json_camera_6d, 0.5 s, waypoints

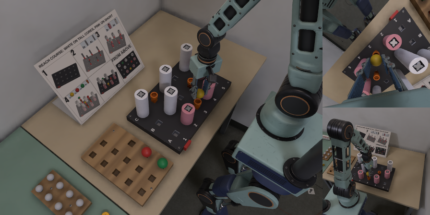R 152 -63 1005, 0 57 82, -91 34 -24, 38. Camera 929, 0 -57 -82
{"arm": {"position": [0.152, -0.063, 1.005], "rotation": [0.412, 0.749, -0.519, -0.911, 0.336, -0.239], "gripper": 0.038}}

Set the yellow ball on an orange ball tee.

{"arm": {"position": [0.152, -0.051, 1.021], "rotation": [0.413, 0.752, -0.515, -0.911, 0.336, -0.239], "gripper": 0.028}}
